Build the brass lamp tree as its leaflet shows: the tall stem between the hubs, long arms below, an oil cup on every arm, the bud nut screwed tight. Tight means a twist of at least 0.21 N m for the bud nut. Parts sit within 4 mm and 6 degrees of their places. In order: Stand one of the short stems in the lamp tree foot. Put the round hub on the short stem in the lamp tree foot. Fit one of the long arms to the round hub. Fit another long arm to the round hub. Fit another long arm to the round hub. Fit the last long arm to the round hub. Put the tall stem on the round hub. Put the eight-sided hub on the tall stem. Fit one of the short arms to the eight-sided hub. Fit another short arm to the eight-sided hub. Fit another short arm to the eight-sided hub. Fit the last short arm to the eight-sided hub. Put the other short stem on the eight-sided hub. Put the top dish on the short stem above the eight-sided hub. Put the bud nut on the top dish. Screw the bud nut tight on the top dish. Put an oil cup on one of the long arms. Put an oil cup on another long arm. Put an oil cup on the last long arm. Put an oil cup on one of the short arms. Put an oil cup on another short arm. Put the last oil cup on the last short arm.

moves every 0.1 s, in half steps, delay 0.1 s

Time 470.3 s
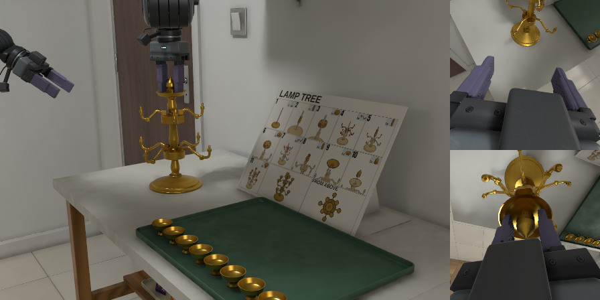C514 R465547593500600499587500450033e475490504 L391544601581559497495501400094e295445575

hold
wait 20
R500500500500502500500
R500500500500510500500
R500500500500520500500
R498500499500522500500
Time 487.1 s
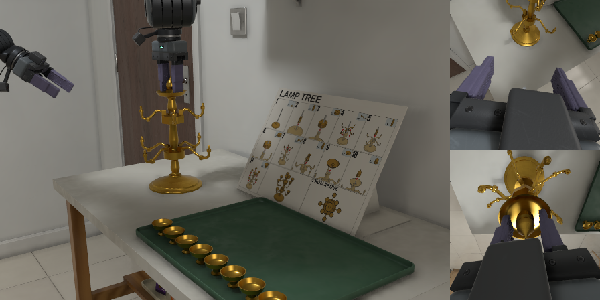C514 R465546592500600499570499428043e476490504 L391544601581559497495501400094e295445575

R493472487503496499500
R489472476504492499500
R483480459507488498500
R479490447509484499500
R476498436511480497500
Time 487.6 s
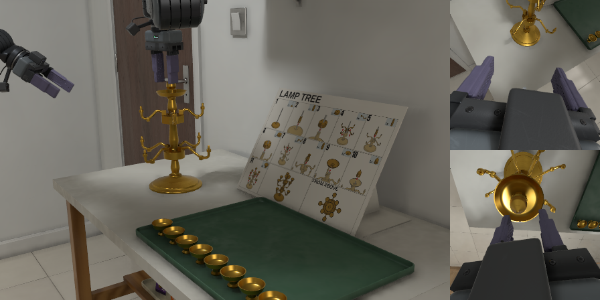C514 R462540586501600503575501434043e479491498 L391544601581559497495501400094e295445575

R477504432513478498500
R485514433511478497500
R491524434511478497500
R497530434513480498500
R502534434513480498500
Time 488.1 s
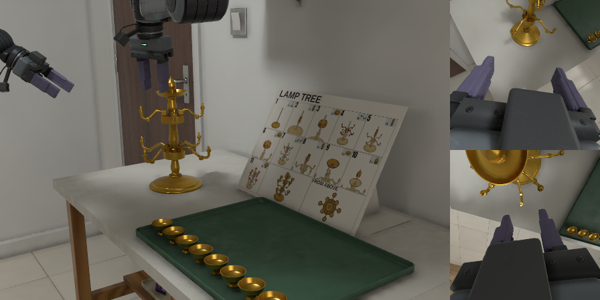C514 R458544565502599517588506453043e493487474 L391544601581559497495501400094e295445575

R506536435511478497500
R506536435511478497500
R504536434513478498500
R504536434513478498500
R506536435513478498500
